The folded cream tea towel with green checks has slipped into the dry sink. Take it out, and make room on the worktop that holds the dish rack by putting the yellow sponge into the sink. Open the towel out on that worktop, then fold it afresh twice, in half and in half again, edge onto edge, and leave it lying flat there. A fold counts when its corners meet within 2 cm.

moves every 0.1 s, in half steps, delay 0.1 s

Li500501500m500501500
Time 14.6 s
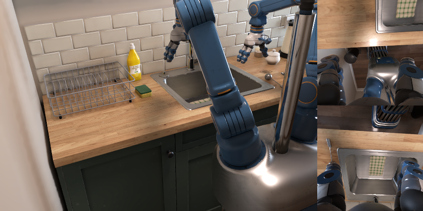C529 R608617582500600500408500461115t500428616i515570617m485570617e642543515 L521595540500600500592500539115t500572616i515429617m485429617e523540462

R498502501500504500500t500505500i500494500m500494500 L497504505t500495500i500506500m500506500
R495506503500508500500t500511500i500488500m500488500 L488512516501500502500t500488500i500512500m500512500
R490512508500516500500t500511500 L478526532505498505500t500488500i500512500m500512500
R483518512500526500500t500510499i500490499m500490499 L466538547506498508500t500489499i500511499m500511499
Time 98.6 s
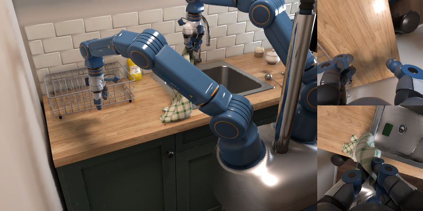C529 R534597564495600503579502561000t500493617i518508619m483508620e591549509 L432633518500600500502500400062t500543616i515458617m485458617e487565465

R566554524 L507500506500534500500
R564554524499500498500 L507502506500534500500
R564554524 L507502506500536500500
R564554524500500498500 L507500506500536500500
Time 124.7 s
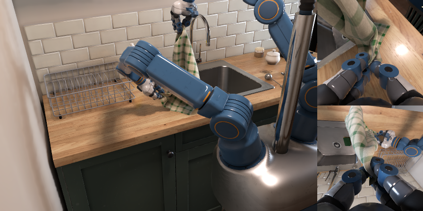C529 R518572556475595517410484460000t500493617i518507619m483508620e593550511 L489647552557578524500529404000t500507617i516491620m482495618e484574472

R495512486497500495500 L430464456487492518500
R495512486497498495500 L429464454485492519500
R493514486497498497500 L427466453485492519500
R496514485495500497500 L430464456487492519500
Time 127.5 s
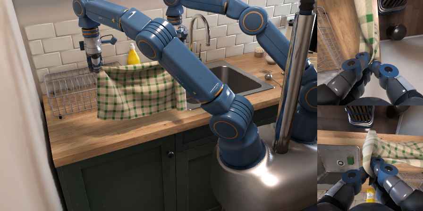C529 R512593540500600500408500461000t500494617i518507619m483508620e580558510 L436593508500600500530500405000t500507617i517491620m482495618e494557461

hold
hold
hold
hold
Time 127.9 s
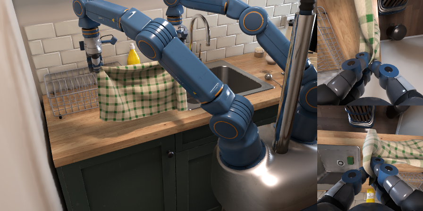C529 R512593540500600500408500461000t500494617i518507619m483508620e580558510 L436593508500600500530500405000t500507617i517491620m482495618e494557461

hold
hold
hold
hold
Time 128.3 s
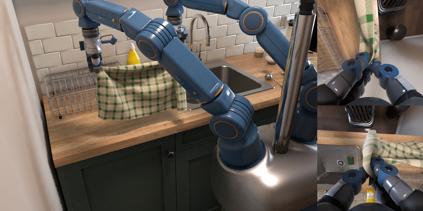C529 R512593540500600500408500461000t500494617i518507619m483508620e580558510 L436593508500600500530500405000t500507617i517491620m482495618e494557461

hold
hold
hold
hold
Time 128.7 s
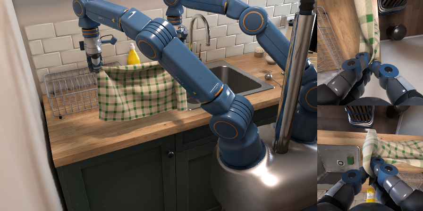C529 R512593540500600500408500461000t500494617i518507619m483508620e580558510 L436593508500600500530500405000t500507617i517491620m482495618e494557461

hold
R502500492500496500500 L500500492500498500500
R502502482500490500500 L500502482
R506504468500480500500 L504504466
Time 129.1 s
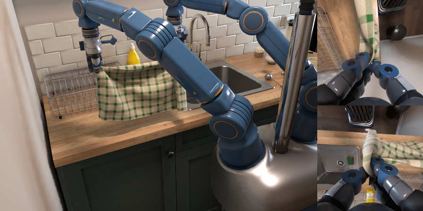C529 R512593540500600500408500460000t500494617i518507619m483508620e581558509 L436593507500600500531500405000t500507617i517491620m482495618e495557461

R506506458500472500500 L506506452502498500500
R506508450500468500500 L504508441
R507508444500466500500 L503508437500496500500
R507508444500464500500 L503508437
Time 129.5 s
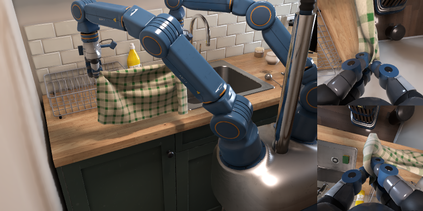C529 R513595529500600500420500441000t500494617i518507619m483508620e587551505 L436595496500600500532500405000t500507617i517491620m482495618e500551451

R507510446500464500500 L505510439500498500500
R507514446500464500500 L504512441500498500500
R506520450500464500500 L503518445500496500500
R501536461500466500500 L499536454
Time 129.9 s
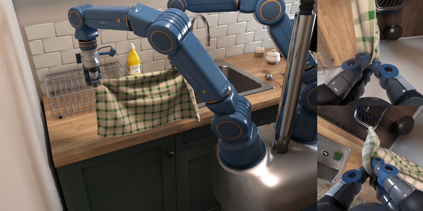C529 R514598519500600500437500423000t500494617i518507619m483508620e590548503 L437597484500600500534500406000t500507617i517491620m482495618e504547445

R498554473500466500500e499498496 L496556466
R496572485498464500500e493504502 L493572480
R492584490500464500500 L493584488
R491590494500466500500 L492590490
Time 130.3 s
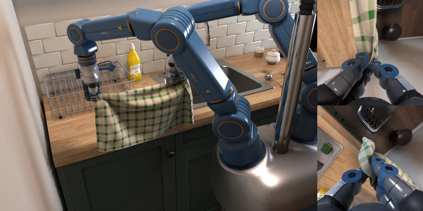C529 R514612512500600500463500407000t500494617i518507619m483508620e589548502 L436612476500600500535500406000t500507617i517491620m482495618e505547442

R493590494500466500500 L490590489
R492588498500468500500 L491586494
R490584506500472500500 L490582500
R487578518500480500500 L487578511
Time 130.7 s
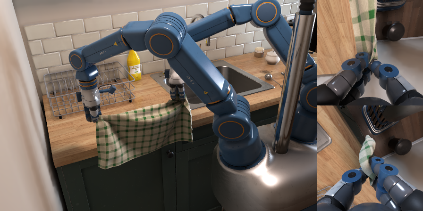C529 R512632511500600500488500401000t500493617i518508619m483508620e584554506 L434632475500600500535500406000t500507617i517491620m482495618e499551444

R485572529500488500500 L486570525
R482566541 L485564535500500500500e459536517
R482558549 L482558541
R478548554501506502500 L478546546
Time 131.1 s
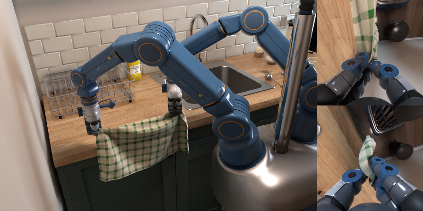C529 R508646516500600500496500400000t500493617i518508619m483508620e579560510 L431646480500600500535500406000t500507617i517491620m482495618e492557447

R477536560501512502500 L478534554
R476522564501516502500 L478522558
R473514568501520502500 L475512562
R473508570503520505500 L472508563
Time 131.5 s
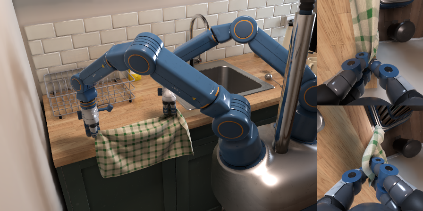C529 R502655531499600500487500401000t500493617i518508619m483508620e572571517 L426655493500600500535500406000t500507617i517491620m482495618e483568456

R472506571503520505500 L472506563
R473506570501522504500 L474506564
R473508570501522504500 L474506564
R473506568504522507500 L474506564503500503500
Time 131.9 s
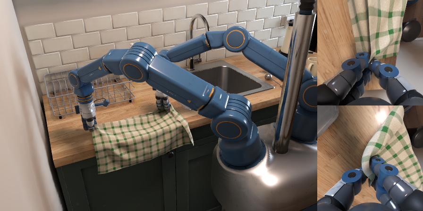C529 R496656547496600502471500404000t500494617i518508619m483508620e568582521 L420656508500600500535500406000t500507617i517491620m482495618e479579467

R474506564506522510500 L475506560504500507500
R476504558506524516500 L477504554505500512500
R477502554509526521500 L479502553509500515500
R479500553511526521500 L479502551511500515500
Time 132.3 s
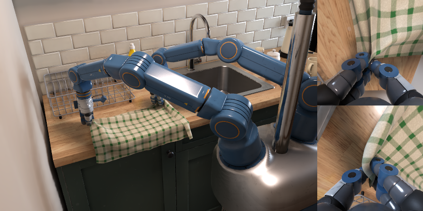C529 R490658561487599507454500411000t500494617i518508619m483508620e566590524 L414658521494600503535505407000t500507617i517491620m482495618e478587475

R479502551509524523500 L477500550511500515500
R480502547507524522500 L478502546509500515500
R483502543507522520500 L484502541509500515500
R489500530504514515500 L489500530507500512500
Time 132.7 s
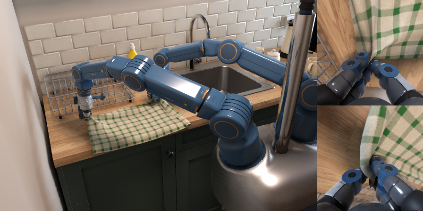C529 R486658571475595516440497420000t500494617i518508619m483508620e567591526 L410658531485598510534514407000t500507617i517491620m482495618e478590479

R494500517502508509500 L494500517504500507500
R496498507503504505500 L496500507
hold
hold
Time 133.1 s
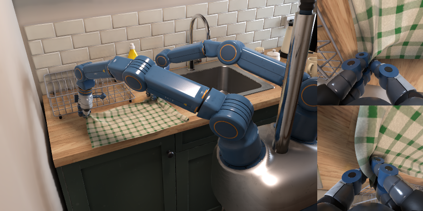C529 R484658576469593521434494425000t500494617i518508619m483508620e568592527 L408658535479597513533520408000t500507617i517491620m482495618e479592481

hold
hold
R500500500 L500498500
hold
R499504504502502500500 L499500504501500502500
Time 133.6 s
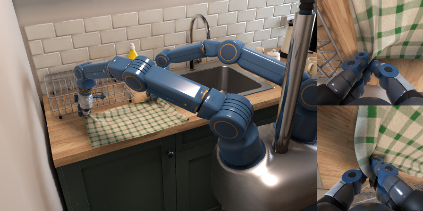C529 R484658576469593521434494425000t500494617i518508619m483508620e567592527 L408658535479597513533520408000t500507617i517491620m482495618e479592481

R498506510504506501500 L498502508
R495508513506508501500 L495504511501500502500
R494510515508508502500 L495506513503500503500
R496514516508508500500 L495506513503500505500
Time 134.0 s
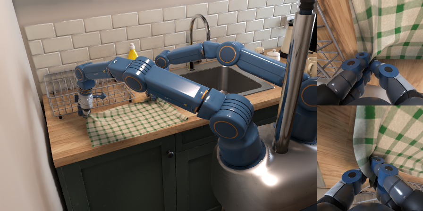C529 R483660578469592525431496428000t500494617i518508619m483508620e566595526 L407659538477596514533522408000t500507617i517491620m482495618e479593482

R496512516508508500500 L495504511503500505500
R495508513506506501500m502486492 L496502509503500503500
R498504508506504501500 L497502505
hold
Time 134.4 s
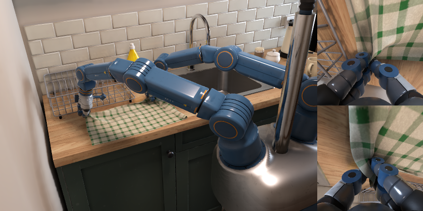C529 R482662581470590532427499432000t500494617i518508619m483508620e564598525 L406660540475595517532524409000t500507617i517491620m482495618e479595483

R500500500 L500498500
hold
hold
hold
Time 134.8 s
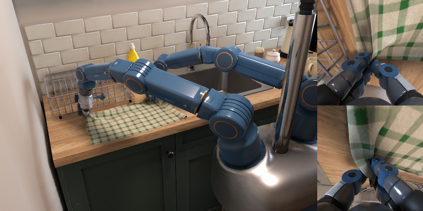C529 R482663581470590533427500432000t500494617i518508619m483508620e564598525 L406660540475595517532525409000t500507617i517491620m482495618e479595483

Rt500514490i497490495m502489494
Rt500500497i497502499m502501499
Rt500484500i497515500m502515500
Rt500478500i497519499m502516497
Rt500477500i497522498m502522497
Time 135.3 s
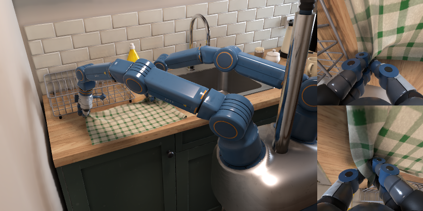C529 R482663581470590533427500432006t500484616i516513620m484514619e564598525 L406660540475595517532524409000t500507617i517491620m482495618e479595483

Rt500484499m501515498
Rt500492499i500510498
Rm500504500
hold
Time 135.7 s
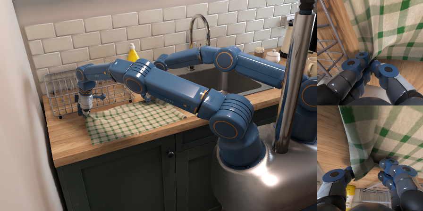C529 R482663581470590533427500432036t500470616i515528617m485528617e564598525 L406660540475595517532524409000t500507617i517491620m482495618e479595483

Ri500501500
hold
R502498499
R506498501
R509498504
R511500505
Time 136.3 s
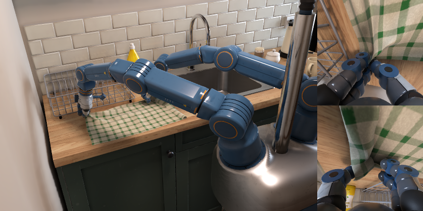C529 R483663581470590533427500432037t500469616i515529617m485529617e564597525 L406660540475595517532524409000t500507617i517491620m482495618e479595483

R511498505
R515498506
R523500508
R528498511
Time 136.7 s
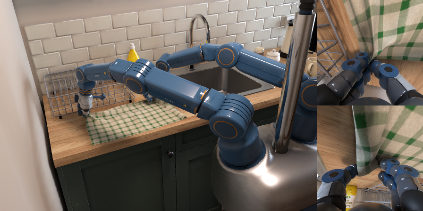C529 R486663583470590533427500432037t500469616i515529617m485529617e567593527 L406660540475595517532524409000t500507617i517491620m482495618e479595483

R534498512
R538498513
R537498515
R535498515
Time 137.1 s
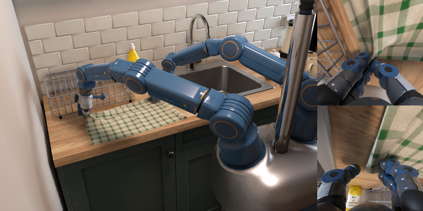C529 R493663586470590533427500432037t500469616i515529617m485529617e571588529 L406660540475595517532524409000t500507617i517491620m482495618e479595483

R538498513
R536490511
R538478505e523464499
R536472503e524462496
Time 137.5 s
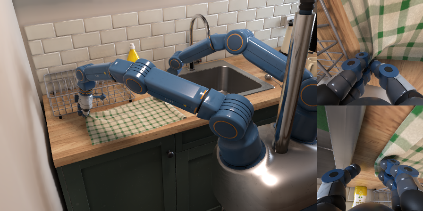C529 R501662589470589533427500432037t500469616i515529617m485529617e576582531 L406660540475595517532524409000t500507617i517491620m482495618e479595483

R531474501
R521482499498500500500
hold
hold
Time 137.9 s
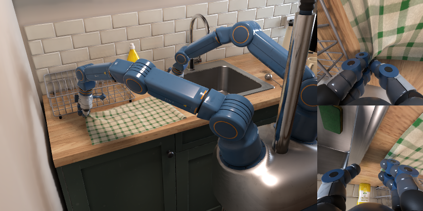C529 R508656589470590532427500432037t500469616i515529617m485529617e581575531 L406660540475595517532524409000t500507617i517491620m482495618e479595483

hold
hold
R494498490496502499500t500494500i500506500m500507500
R487496476491506496500t500492500i500508500m500508500
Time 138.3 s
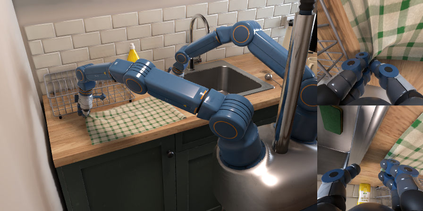C529 R507657589470590532427500432037t500469616i515529617m485529617e581575531 L406660540475595517532524409000t500507617i517491620m482495618e479595483

R476496457483508492500t500493500
R467494442478512488500
R462494435475514486500
R459496430475516486500
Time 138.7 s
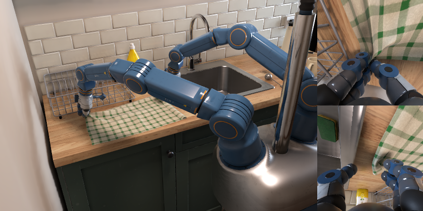C529 R501656579479595521421496438051t500462616i515536617m485536617e574580528 L406660540475595517532524409000t500507617i517491620m482495618e479595483

R461502425476516488500
R464506419478518488500
R469512414482520487500
R472518413486520488500
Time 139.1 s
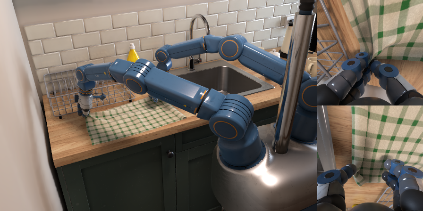C529 R493656562490599506413494451052t500462616i515537617m485536617e565589522 L406660540475595517532524409000t500507617i517491620m482495618e479595483

R477522426490516491500
R485524445492512492500
R493524469
R497524489498502500500
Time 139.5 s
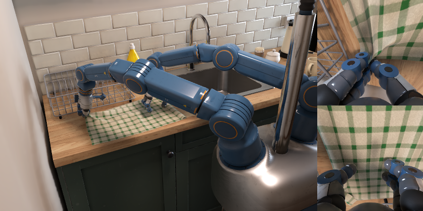C529 R489661548497600500408497461052t500462616i515537617m485536617e560594517 L406660540475595517532524409000t500507617i517491620m482495618e479595483

R499518496
R500512498
hold
hold
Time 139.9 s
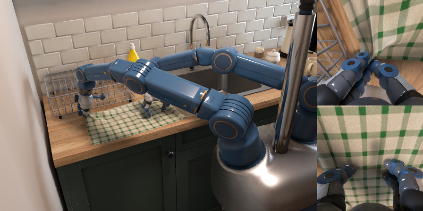C529 R488665546497600499408497461052t500462616i515537617m485536617e559596517 L406660540475595517532524409000t500507617i517491620m482495618e479595483

hold
Rt500505500i500495500m500495500
hold
hold
Rt500505500i500495500m500496500
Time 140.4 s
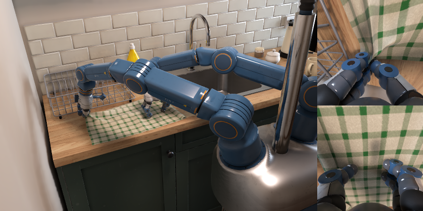C529 R488665546497600499408497461045t500466616i515533617m485533617e559596517 L406660540475595517532524409000t500507617i517491620m482495618e479595483

Rt500504500i500495500m500496500
Rt500504500m500496500
Rt500504500i500495500m500496500
Rt500504500i500495500m500496500
